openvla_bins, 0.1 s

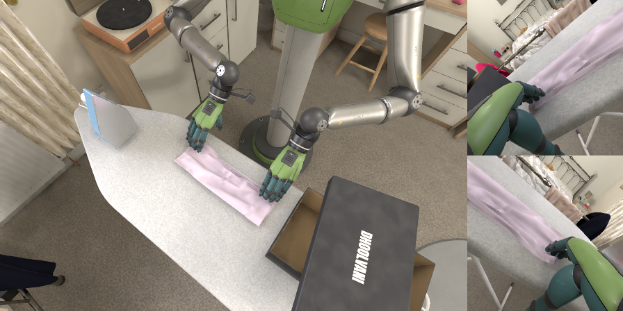R -83 -60 828, -8 57 81, -59 63 -51, 96, tips 15 -12 123, 21 106 124, 4 106 126, -13 107 122, -28 104 102. L 122 79 751, -9 59 80, 58 -62 52, 96, tips 15 12 123, 21 -106 124, 4 -105 125, -13 -107 121, -28 -105 102. Camera 1588, -2 -46 -89

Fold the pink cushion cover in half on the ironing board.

128 128 128 128 128 128 255 128 128 128 128 128 128 128 128 128 128 128 128 128 128 128 127 128 128 128 128 128 255 128 128 128 128 128 128 128 128 128 128 128 128 128 128 128
